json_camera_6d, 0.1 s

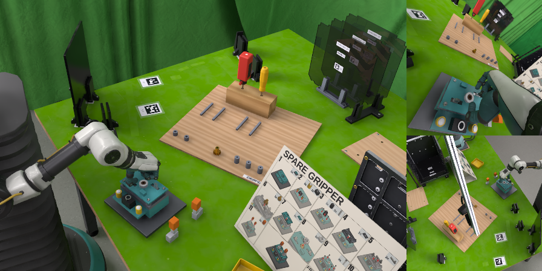R -178 132 1320, -3 75 66, 79 -38 47, 22, tips 17 21 106, 17 72 107, 6 44 74, -10 40 66, -21 39 59. Base. Camera 1088, 3 -75 -66
{"arm": {"position": [-0.178, 0.132, 1.320], "rotation": [-0.607, -0.534, 0.588, 0.794, -0.382, 0.473], "gripper": 0.022, "thumb": [0.017, 0.021, 0.106], "index": [0.017, 0.072, 0.107], "middle": [0.006, 0.044, 0.074], "ring": [-0.010, 0.040, 0.066], "little": [-0.021, 0.039, 0.059]}, "base": [0.000, 0.000, 0.000]}

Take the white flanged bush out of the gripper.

{"arm": {"position": [-0.178, 0.134, 1.321], "rotation": [-0.607, -0.534, 0.588, 0.794, -0.382, 0.473], "gripper": 0.023, "thumb": [0.016, 0.021, 0.106], "index": [0.017, 0.073, 0.107], "middle": [0.006, 0.043, 0.074], "ring": [-0.010, 0.040, 0.067], "little": [-0.021, 0.039, 0.059]}, "base": [0.000, 0.000, 0.000]}
